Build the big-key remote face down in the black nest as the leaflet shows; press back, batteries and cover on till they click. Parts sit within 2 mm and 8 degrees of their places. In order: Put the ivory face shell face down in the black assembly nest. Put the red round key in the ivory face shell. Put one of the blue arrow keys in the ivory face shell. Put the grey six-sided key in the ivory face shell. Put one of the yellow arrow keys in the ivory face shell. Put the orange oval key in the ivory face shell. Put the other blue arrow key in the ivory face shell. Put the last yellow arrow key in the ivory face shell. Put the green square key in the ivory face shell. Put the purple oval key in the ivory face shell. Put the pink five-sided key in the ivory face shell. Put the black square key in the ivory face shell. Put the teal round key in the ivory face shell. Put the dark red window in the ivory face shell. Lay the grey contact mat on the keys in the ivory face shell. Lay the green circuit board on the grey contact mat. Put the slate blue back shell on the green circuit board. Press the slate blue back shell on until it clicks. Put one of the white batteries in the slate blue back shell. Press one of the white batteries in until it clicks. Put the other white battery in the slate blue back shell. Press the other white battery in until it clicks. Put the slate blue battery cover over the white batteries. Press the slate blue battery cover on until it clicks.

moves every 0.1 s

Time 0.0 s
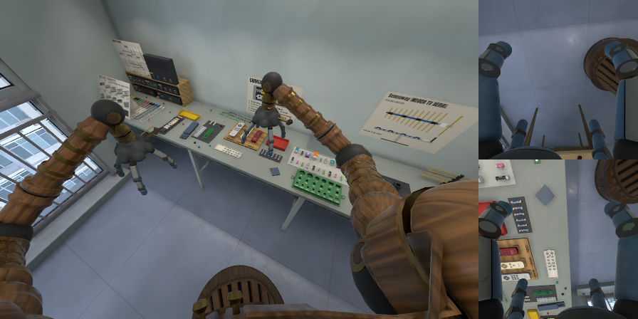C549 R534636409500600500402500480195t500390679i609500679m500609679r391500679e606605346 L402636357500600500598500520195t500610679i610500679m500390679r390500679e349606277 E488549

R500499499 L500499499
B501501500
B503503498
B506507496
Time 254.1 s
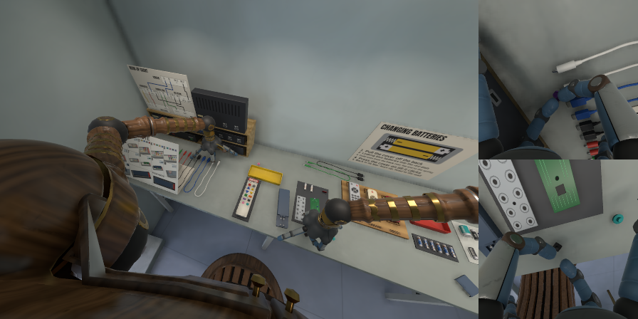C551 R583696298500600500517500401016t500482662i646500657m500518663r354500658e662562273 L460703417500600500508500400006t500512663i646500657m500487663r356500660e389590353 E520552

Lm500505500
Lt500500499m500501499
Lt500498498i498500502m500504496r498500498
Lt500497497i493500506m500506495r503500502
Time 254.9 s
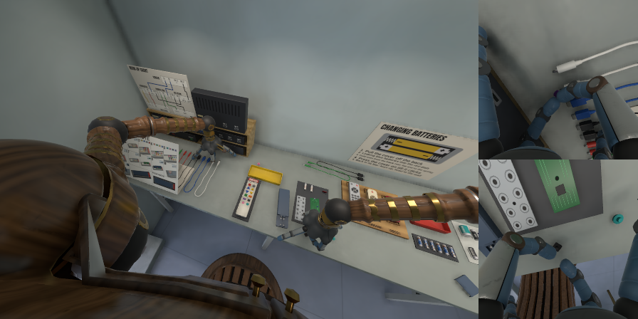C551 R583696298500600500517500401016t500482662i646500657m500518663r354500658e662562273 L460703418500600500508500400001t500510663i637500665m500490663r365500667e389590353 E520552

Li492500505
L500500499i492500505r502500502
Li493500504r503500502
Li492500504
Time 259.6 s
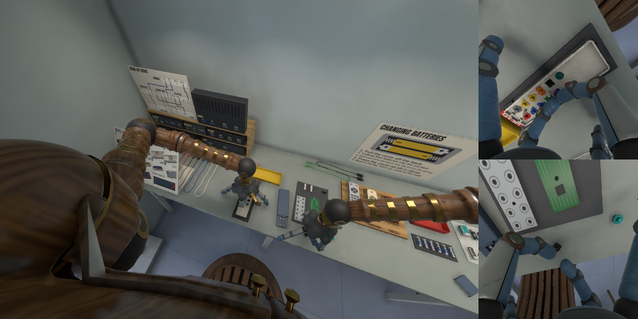C551 R583697298500600500517500401016t500482662i646500657m500518663r354500658e662563273 L509698344500600500473500404001t500510663i621500675m500490663r375500673e411598362 E520552

hold
hold
L499500499500499499500
L499500499500498498500
L499499499499498497500
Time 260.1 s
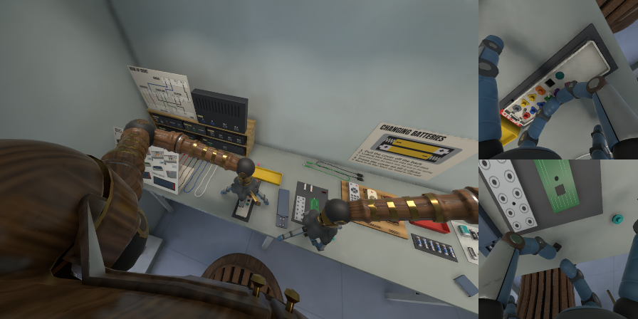C551 R583697298500600500517500401016t500482662i646500657m500518663r354500658e662563273 L509699344502600500475500403001t500510663i621500675m500490663r375500673e409599361 E520552

L499499498499498497500
L499500499
hold
L500501499
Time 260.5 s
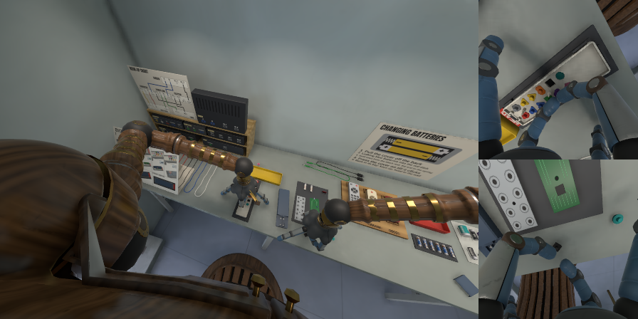C551 R583697298500600500517500401016t500482662i646500657m500518663r354500658e662563273 L509699344504600499476500403001t500510663i621500675m500490663r375500673e407599360 E520552

hold
L500501499
L500501499
L499501499
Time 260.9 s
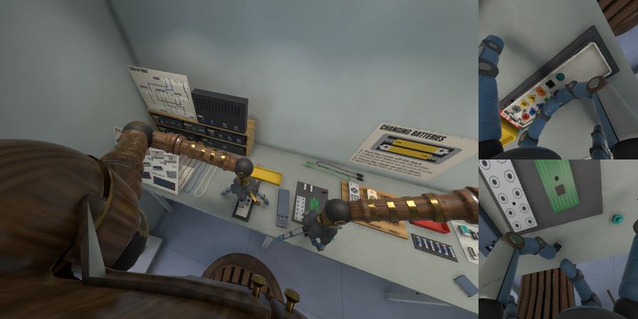C551 R583697298500600500517500401016t500482662i646500657m500518663r354500658e662563273 L509699344504600499476500403001t500510663i621500675m500490663r375500673e407600360 E520552

L499501499
hold
hold
hold
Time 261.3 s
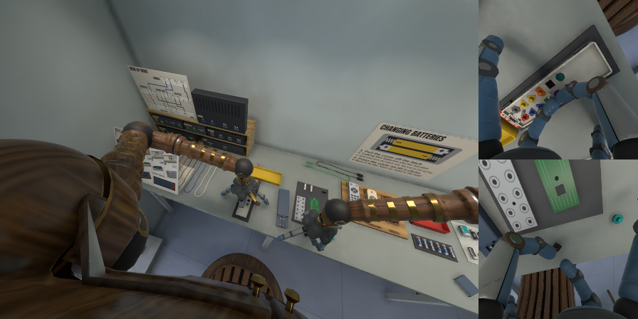C551 R583697298500600500517500401016t500482662i646500657m500518663r354500658e662563273 L509700344504600499476500403000t500510663i621500675m500490663r375500673e407600360 E520552

hold
hold
Lt500498499m500502498r497500498
Lt500500499m500501500r499500500
Lt500501500m500499500
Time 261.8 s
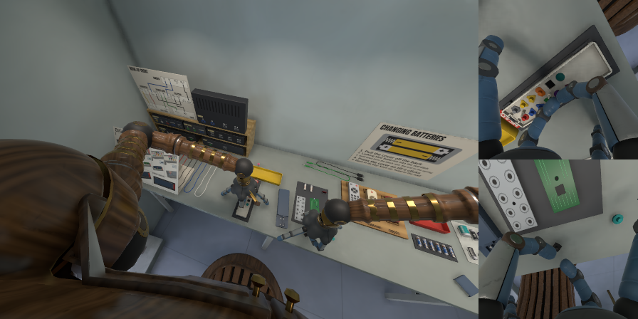C551 R583697298500600500517500401016t500482662i646500657m500518663r354500658e662563273 L509700343504600499476500403000t500510663i621500675m500490663r375500674e407600360 E520552

Lt500502500m500498500
Lt500503500m500497500
Lt500502500i510500494m500497500r491500494
Li516500490r487500491
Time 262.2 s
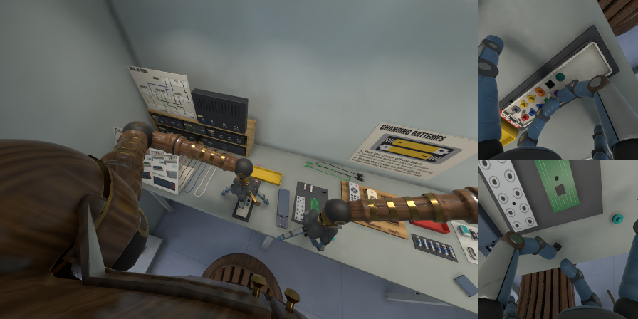C551 R583697298500600500517500401016t500482662i646500657m500518663r354500658e662563273 L509700343504600499476500403005t500513662i622500674m500488663r373500672e407600360 E520552

Li516500490
Li515500490r492500493
Li511500492r494500495
Li508500494r495500496
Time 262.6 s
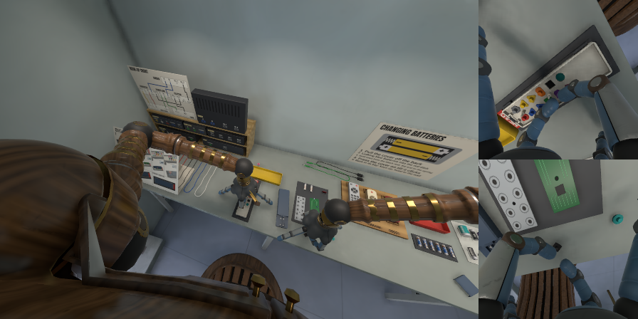C551 R583697298500600500517500401016t500482662i646500657m500518663r354500658e662563273 L509700343504600499476500403006t500513662i642500661m500487663r363500665e407600360 E520552

Lr490500492
L500495500r493500493
L500491500r496500496
L499487499i501500499r497500497
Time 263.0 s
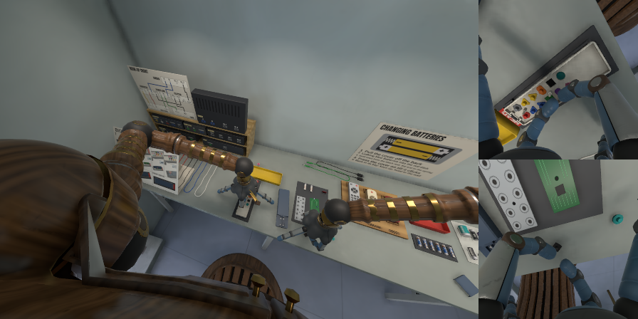C551 R583697298500600500517500401016t500482662i646500657m500518663r354500658e662563273 L509698344504600499476500403006t500513662i645500658m500487663r357500661e407599360 E520552

L499484499r497500497
L499487499r497500497
L500494499r497500497
L500498499r497500497
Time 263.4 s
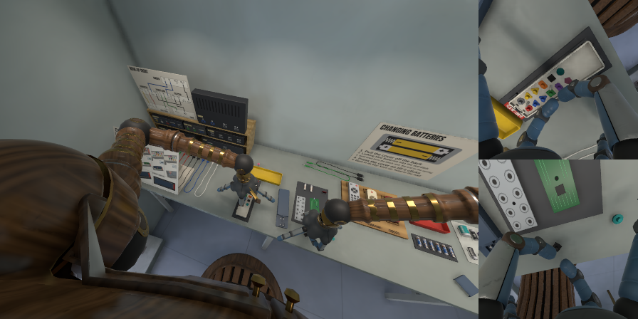C551 R583697298500600500517500401016t500482662i646500657m500518663r354500658e662563273 L509693344504600499476500403006t500513662i646500658m500487663r359500662e406597360 E520552

Lr497500497
hold
L502498504t500501501m500499500r497500497
L505494512501498501500r497500497e510494507
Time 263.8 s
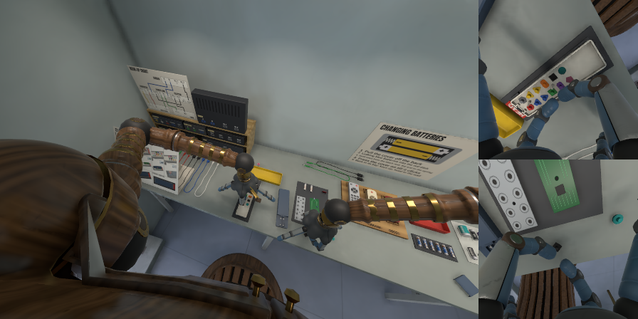C551 R583697298500600500517500401016t500482662i646500657m500518663r354500658e662563273 L510692345504600499476500403007t500513663i646500658m500486663r361500664e407597361 E520552

L508492520501495503500t500502500m500498500r497500497e515492509
L511491526501492504500t500502500r497500497e518494508
L512493528501489503500r495500496e516497507
L511497526500487501500e512502504
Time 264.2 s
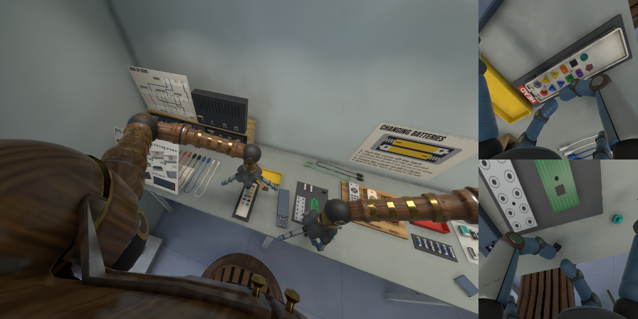C551 R583697298500600500517500401016t500482662i646500657m500518663r354500658e661563273 L514689357499600500490500400011t500515663i646500658m500485663r362500664e413594364 E520552

L510498524500485500500e509505502
L509498521501484499500r495500496e508506501
L509499518501485499500r496500496
L509499517501485500500
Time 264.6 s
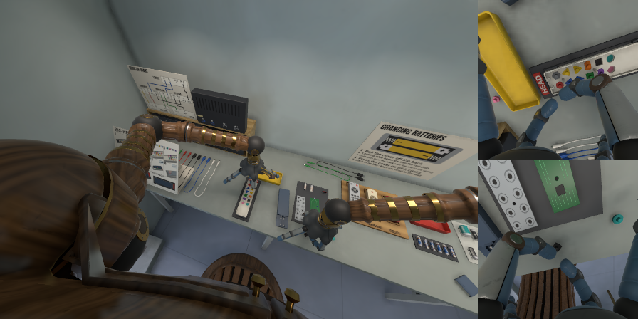C551 R583696298500600500517500401016t500482662i646500657m500518663r354500658e662563273 L519688366500600500514500401011t500515663i646500658m500485663r357500660e416596364 E520552

L508499518500484500500r496500496
L508499518500485500500
L509499520501485500500e511503502
L509500522501485500500e512502502
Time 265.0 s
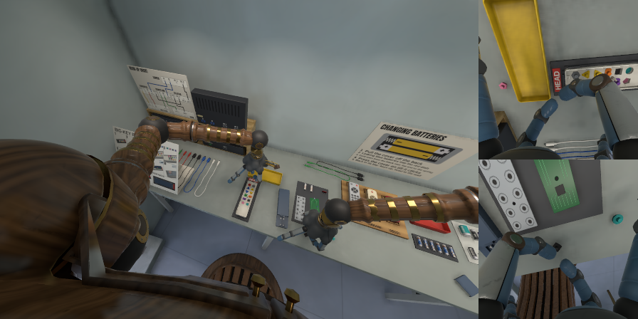C551 R583696298500600500517500401016t500482662i646500657m500518663r354500658e662563273 L523689375499600500537500407011t500515663i646500658m500485663r357500660e420598365 E520552

L510500526501485500500e513503502
L511500531501485500500r495500496e516503503
L513501536501485499500e520503504
L515502541501484499500r497500497e524502504
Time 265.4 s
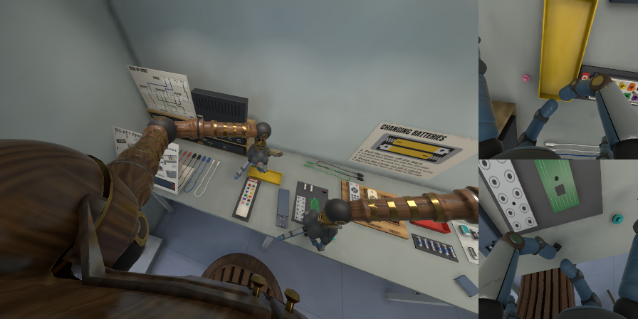C551 R583696298500600500517500401016t500482662i646500657m500518663r354500658e662563273 L528689390500600499558500418011t500515663i646500658m500485663r354500657e427599366 E520552

L514505539501487500500e526503503
L511509532501491500500e524504502
L507512523501495499500e518505500
L504513515
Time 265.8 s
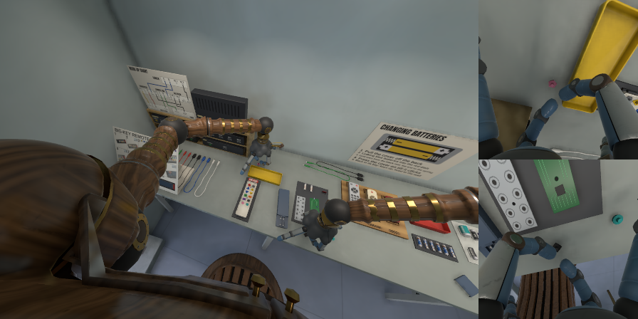C552 R583697298500600500517500401016t500482662i646500657m500518663r354500658e661563273 L533694403499600499568499426011t500515663i646500658m500485663r354500657e437601367 E520552

L502510508
hold
L499500500
L499499499501500500500
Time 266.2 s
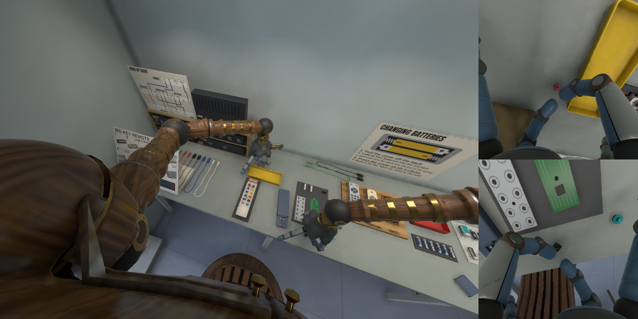C551 R583697298500600500517500401016t500482662i646500657m500518663r354500658e661563273 L533697404500600500567500426011t500515663i646500658m500485663r354500657e438602366 E520552

hold
hold
hold
L500502500
L500505501
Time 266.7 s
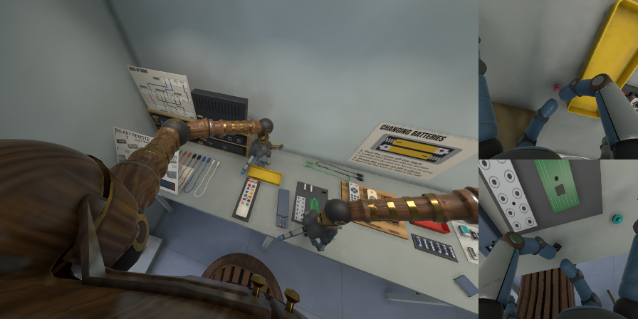C551 R583697298500600500517500401016t500482662i646500657m500518663r354500658e661563273 L533697404500600500567500426011t500515663i646500658m500485663r354500657e439603366 E520552

L500507501
L499507500500500499500
L499507500
L499507500
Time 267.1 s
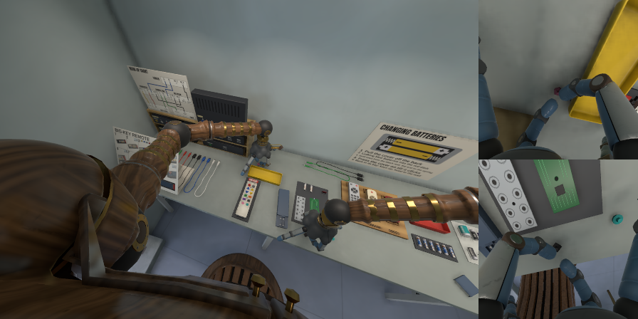C551 R583697298500600500517500401016t500482662i646500657m500518663r354500658e661563273 L533700405500600500567500426011t500515663i646500658m500485663r354500657e439605366 E520552

L500506499
L500504499
L499503499
L499502499
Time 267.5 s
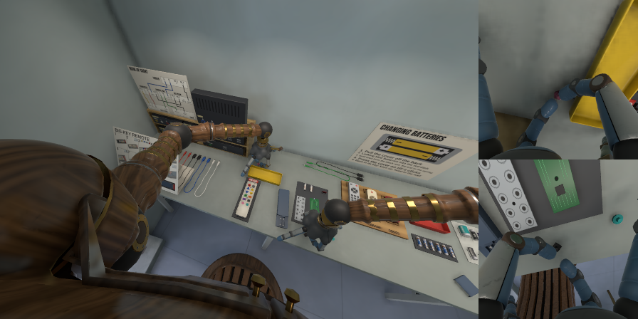C551 R583697298500600500517500401016t500482662i646500657m500518663r354500658e661563273 L534703405500600500567500426011t500515663i646500658m500485663r354500657e440606365 E520552

L499501499
hold
L499500499t500497500m500503500
Lt500495500m500505500
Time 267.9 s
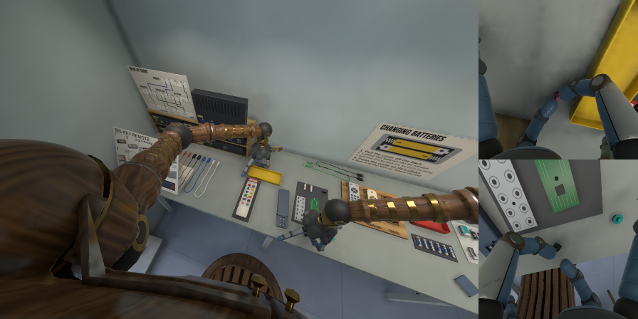C551 R583697298500600500517500401016t500482662i646500657m500518663r354500658e661563273 L533703405500600500567500426009t500514663i646500658m500486663r354500657e440606365 E520552

Lt500495500m500505500
Lt500495500m500506500
Lt500495500m500506500
Lt500499499i499500501m500503498r501500501
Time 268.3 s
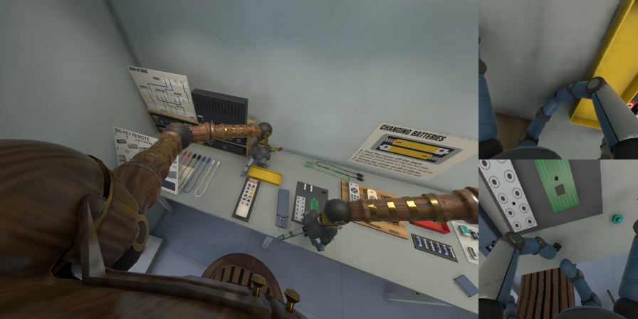C551 R583697298500600500517500401016t500482662i646500657m500518663r354500658e661563273 L534703405500600500567500426000t500510665i646500658m500490665r354500657e440606365 E520552

Lt500497496i494500505m500505494r507500506
Li493500506m500505494
Lt500495496i492500506m500507495r508500506
Lt500495497i492500506m500507496r508500506
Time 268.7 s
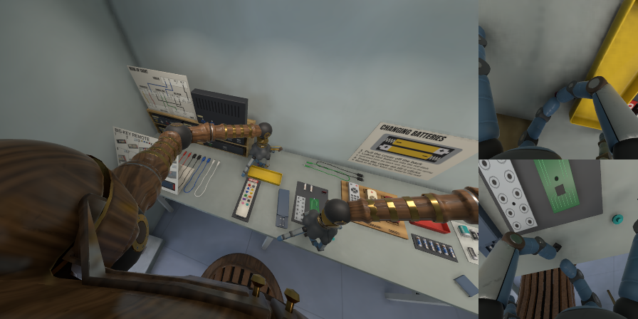C551 R583697298500600500517500401016t500482662i646500657m500518663r354500658e661563273 L533703405500600500567500426001t500510663i638500664m500490663r362500664e440606365 E520552

Lt500496498i492500506m500505497r508500506
Li492500505m500505497r508500505
L499498499r506500504
L499495499i498500501m500505497r503500502
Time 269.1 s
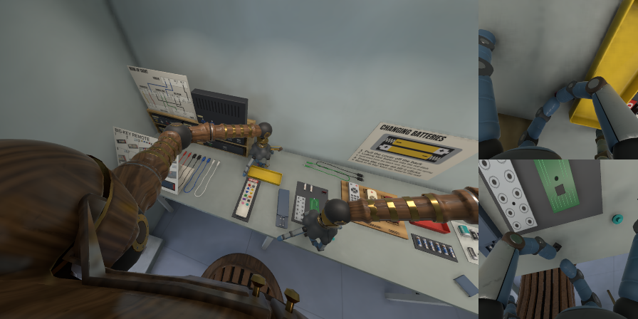C551 R583697298500600500517500401016t500482662i646500657m500518663r354500658e661563273 L533703405500600500567500426001t500510663i629500670m500490664r370500669e440606365 E520552

L499493500r499500500
L499491500e502494503
L499490499e502493504
L499489499
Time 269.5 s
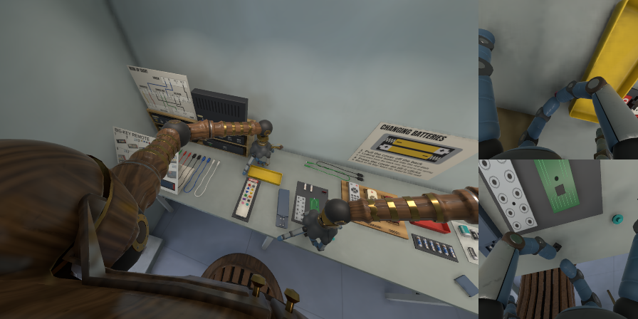C551 R583696298500600500517500401016t500482662i646500657m500518663r354500658e661563273 L533699405500600500567500426001t500510663i631500669m500489664r369500669e439603366 E520552

L499489498
L498488497
L498489496
L498490496
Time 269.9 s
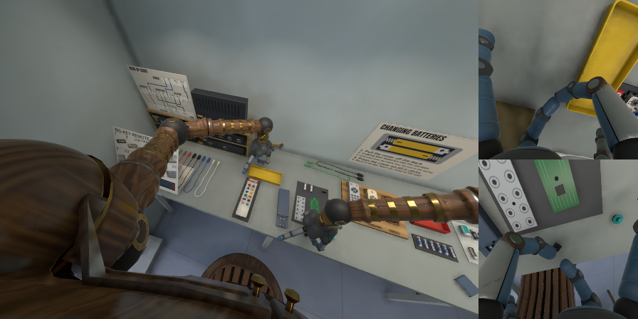C551 R583696298500600500517500401016t500482662i646500657m500518663r354500658e662563273 L533694404500600500567500426001t500510663i631500669m500489664r369500669e437602367 E520552

L499494497
hold
hold
L496495491500502500500
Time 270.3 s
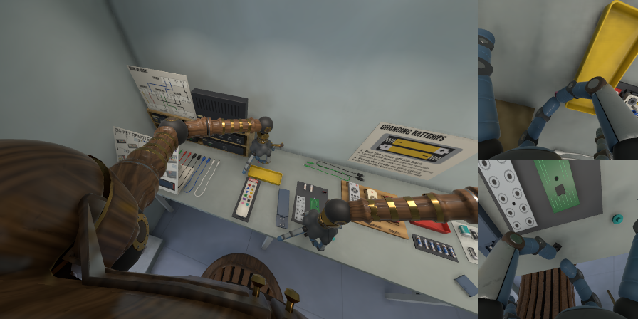C551 R583696298500600500517500401016t500482662i646500657m500518663r354500658e661563273 L533693403500600500567500426001t500510663i631500669m500489664r369500669e437601367 E520552

L493490481500505500500
L489490473500508500500e485495500
L487492467500510501500e483495499
L484496461499513501500e481498497
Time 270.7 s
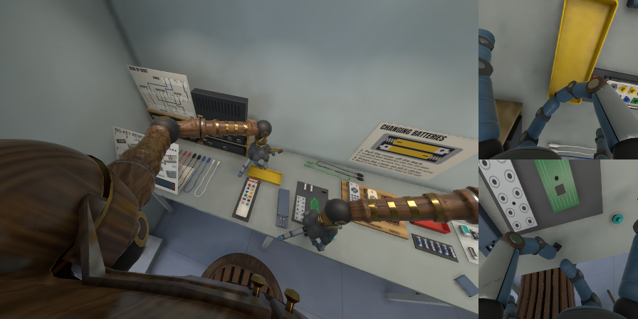C551 R583696298500600500517500401016t500482662i646500657m500518663r354500658e662563273 L528690391500600501557501418001t500510663i631500669m500489664r369500669e429600366 E520552

L483499458499515500500m500506496e480500495
L483500456499516500500i499500501r501500500e480500495
L483501456499516500500t500496497i497500502m500507496r502500501e483500496
L483501457499516501500t500495497i495500503m500507495r504500502e484500496
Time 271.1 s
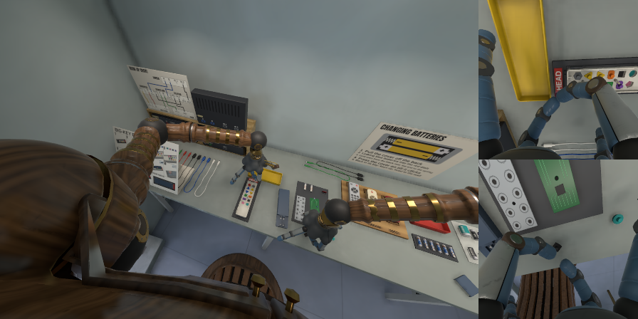C551 R583696298500600500517500401016t500482662i646500657m500518663r354500658e662563273 L521690372500600501535501406000t500510664i629500670m500490664r370500670e419599364 E520552

L483500458499516501500i494500504r506500504e486499496
L484501459499517500500i494500503r507500504e488498497
L484502461499516500500r506500503e489497497
L485502464499516501500
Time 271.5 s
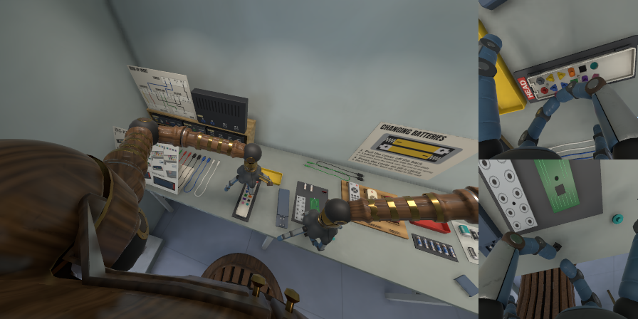C551 R583696298500600500517500401016t500482662i646500657m500518663r354500658e662563273 L514691355500600501511501401000t500509664i622500674m500490664r378500674e413598362 E520552

L486503467499516501500i498500501r502500501
L487504469499516500500
L489503473500516500500e497495501
L491504478500513500500e500494502
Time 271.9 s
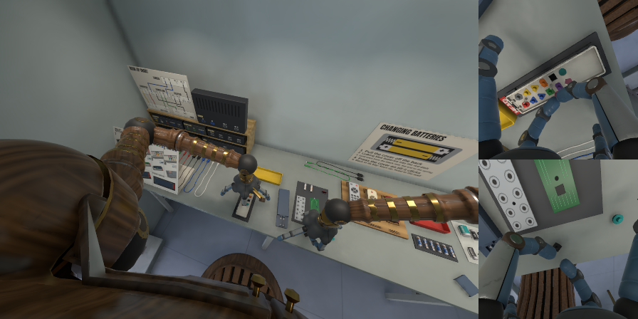C551 R583696298500600500517500401016t500482662i646500657m500518663r354500658e662563273 L509692342500600501486501401000t500509664i621500674m500490664r379500674e410597362 E520552

L493506484499510500500e501499501
L495512489499506501500e501505499
L497516494e502508497
L499510497t500496496i501500500m500506495e501506498
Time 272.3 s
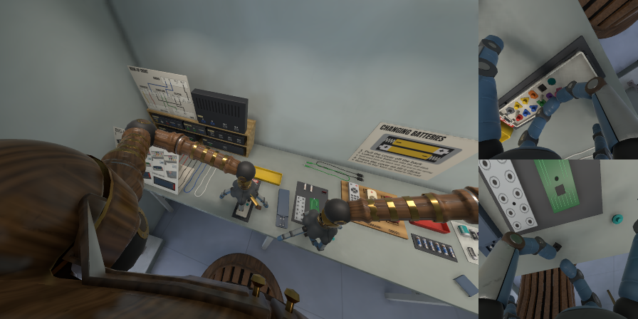C551 R583697298500600500517500401016t500482662i646500657m500518663r354500658e662563273 L507698338500600500479500402000t500509664i621500674m500490664r379500674e410599361 E520552

Lt500497497i504500498m500505497r496500498e500502500
Li506500497r494500497
Li507500496r493500496
Li506500496r494500496
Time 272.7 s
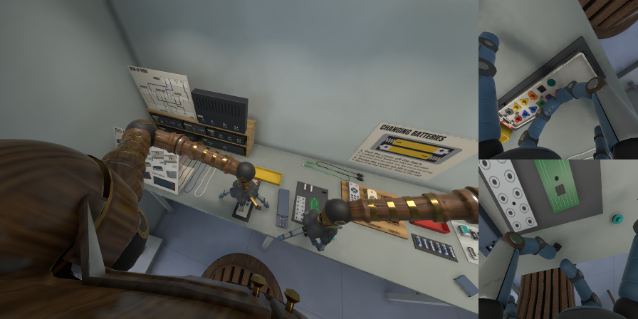C551 R583697298500600500517500401016t500482662i646500657m500518663r354500658e662563273 L507698338500600500479500402000t500510664i627500671m500490664r373500671e410599361 E520552

hold
hold
L499500499500500499500i502500499m500505496r498500499
L499501498
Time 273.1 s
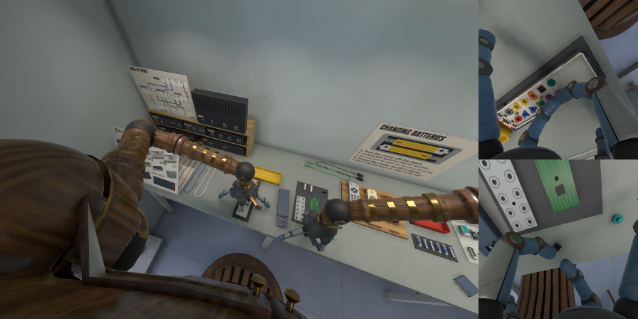C551 R583697298500600500517500401016t500482662i646500657m500518663r354500658e662563273 L507698338500600500479500402000t500510664i630500669m500490664r369500669e410599361 E520552

hold
L500501499
L500502499
hold
